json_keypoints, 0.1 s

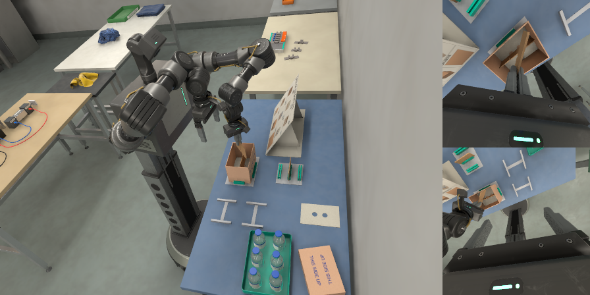R 368 -118 503, 0 0 -100, 0 -100 0, 110. L 359 100 222, 0 -1 -100, -67 -74 0, 2. Base. Camera 869 -839 1222, -40 61 -69, 90 40 -17
{"right": {"points": [368.5, -118.3, 623.1, 368.5, -53.3, 503.1, 368.4, -183.3, 503.1]}, "left": {"points": [358.7, 100.5, 342.2, 351.4, 91.6, 222.2, 366.4, 108.2, 222.2]}, "base": [0.0, 0.0, 0.000]}

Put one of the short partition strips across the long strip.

{"right": {"points": [368.0, -118.8, 623.4, 368.0, -53.7, 503.5, 368.0, -183.7, 503.4]}, "left": {"points": [343.1, 95.6, 341.1, 339.6, 85.9, 221.1, 347.4, 104.4, 221.1]}}
